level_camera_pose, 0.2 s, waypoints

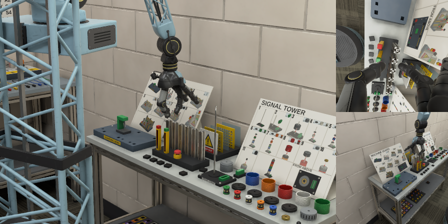R 19 606 2132, 5 100 5, 67 -7 74, 32, tips 0 -29 176, 30 125 157, 0 27 178, -30 125 157. Camera 802, 0 28 96, 100 0 0
R505651783505600505567493574032t500500500i500500500m500500500r500500500

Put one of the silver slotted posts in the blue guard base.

R501653790506600506573492568033m500500499
